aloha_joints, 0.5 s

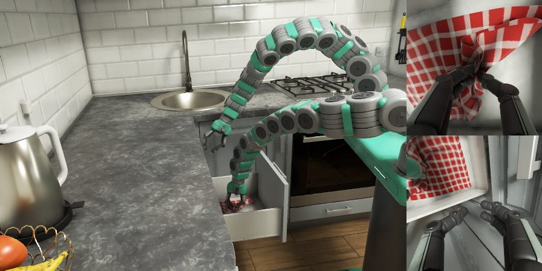R joints 33 15 -26 25 117 11 -98, 728 -310 722, 52 11 -85, 85 7 52, 22, tips 0 -20 146, 12 19 146, -12 19 147. L joints -11 34 -19 8 162 -13 -122, 623 -233 442, 17 -8 -98, -99 3 -17, 1, tips 0 12 147, 12 -6 148, -12 -7 148. Camera 598 1085 1324, 11 -93 -36, -99 -9 -6
[-0.185, 0.596, -0.330, 0.140, 2.824, -0.230, -2.123, 0.01, 0.000, 0.012, 0.147, 0.012, -0.006, 0.148, -0.012, -0.007, 0.148, 0.574, 0.268, -0.456, 0.437, 2.049, 0.190, -1.711, 0.18, 0.000, -0.020, 0.146, 0.012, 0.019, 0.146, -0.012, 0.019, 0.147]

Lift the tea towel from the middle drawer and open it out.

[-0.213, 0.548, -0.338, 0.195, 2.755, -0.174, -2.016, 0.00, 0.000, -0.004, 0.140, 0.012, 0.007, 0.142, -0.012, 0.004, 0.143, 0.574, 0.268, -0.456, 0.437, 2.049, 0.190, -1.711, 0.18, 0.000, -0.020, 0.146, 0.012, 0.020, 0.146, -0.012, 0.020, 0.147]
